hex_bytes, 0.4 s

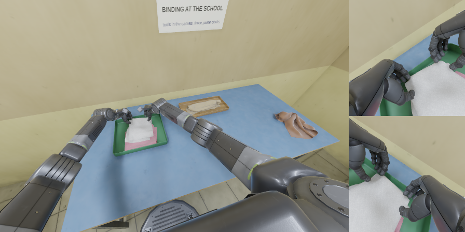R -187 611 564, -25 97 -5, -45 -7 89, 29, tips 15 25 124, 21 68 125, 4 69 125, -13 69 122, -28 71 109. L -304 612 542, 24 97 9, 8 7 -99, 29, tips 15 -25 124, 21 -68 125, 4 -68 125, -12 -69 122, -28 -71 109. Base. Camera 673, 0 73 69, 100 0 0

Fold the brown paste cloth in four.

80A8606327897F07E0B428008008008008008008008008008008008008008008007FD8156138897DF821B37800800800800800800800800800800800800800800800800800800
